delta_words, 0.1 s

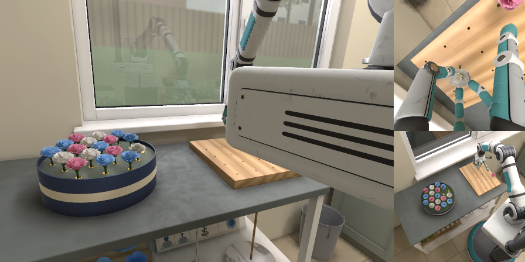R 175 243 900, 3 100 1, -92 3 -40, 39, tips 0 -27 146, 106 -34 136, 16 23 146, -16 21 146, -103 -34 138. Base. Camera 347, 1 28 96, 100 -3 0

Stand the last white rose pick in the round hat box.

R right 0 close 15t500505498i495501503m497496498r502497499l503501502
